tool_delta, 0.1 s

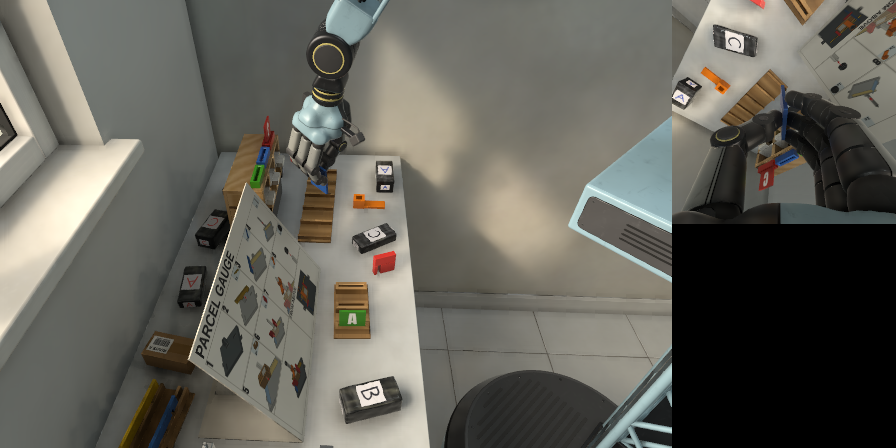R -41 570 823, -13 98 12, -75 -2 -66, 0, tips 0 -12 176, 30 10 178, 0 10 178, -30 10 178. Base. Camera 840, 0 67 74, 100 0 0

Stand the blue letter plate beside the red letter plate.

R476497498502499514500t500523488i500488495m500487495r500488495 B500500500
